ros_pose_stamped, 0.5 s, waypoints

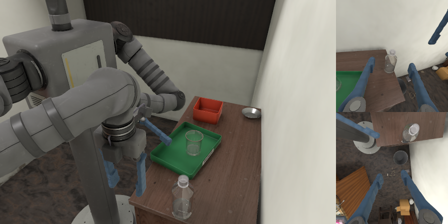R 455 -251 249, 0 0 -100, 99 16 0, 56. L 418 -71 195, 90 -23 -38, -25 -97 0, 103. Camera 718 -519 695, -41 73 -55, 87 49 0
right_pose: {position: {x: 0.4550, y: -0.2510, z: 0.2486}, orientation: {x: -0.649, y: -0.760, z: 0.000, w: 0.002}}
right_gripper: {position: 0.0563}
left_pose: {position: {x: 0.4180, y: -0.0706, z: 0.1948}, orientation: {x: 0.823, y: -0.106, z: 0.553, w: 0.071}}
left_gripper: {position: 0.1031}

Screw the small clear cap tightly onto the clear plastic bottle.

finished: true
